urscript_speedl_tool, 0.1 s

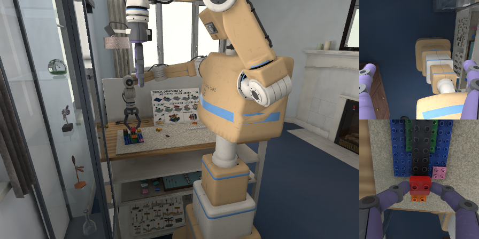R -312 525 1240, 0 100 1, 95 0 31, 25, tips 0 -20 145, 0 22 146. L -118 96 604, -4 100 -1, -24 0 97, 126, tips 0 75 146, 0 -74 147. Base. Camera 641, 0 35 94, 100 1 0

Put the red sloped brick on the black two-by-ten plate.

speedl(in_tool([-0.017, -0.002, 0.001, -0.05, 0.06, 0.00]), a=5) # right
rq_move(235) # right
set_thumb([0.000, 0.000, 0.000]) # right
set_index([0.000, 0.000, 0.000]) # right
speedl(in_tool([0.000, 0.000, 0.000, 0.00, 0.00, 0.00]), a=5) # left
rq_move(0) # left
set_thumb([0.000, 0.000, 0.000]) # left
set_index([0.000, 0.000, 0.000]) # left
set_base([0.000, 0.000, 0.00])
